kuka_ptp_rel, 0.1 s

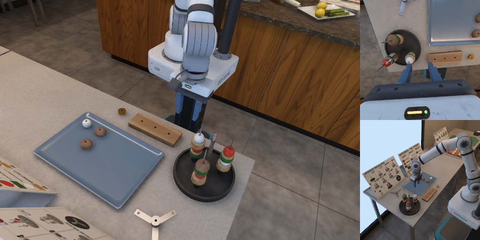R joints -36 21 107 0 51 30, 458 291 227, 0 0 -100, 11 -99 0, 43. Torso joints 522. Base. Camera 931 534 708, -63 -35 -70, -57 82 10

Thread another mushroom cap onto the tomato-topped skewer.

PTP_REL {A1 2.39, A2 0.34, A3 0.66, A4 0.02, A5 -1.00, A6 -2.40}
GRIP(53.6)
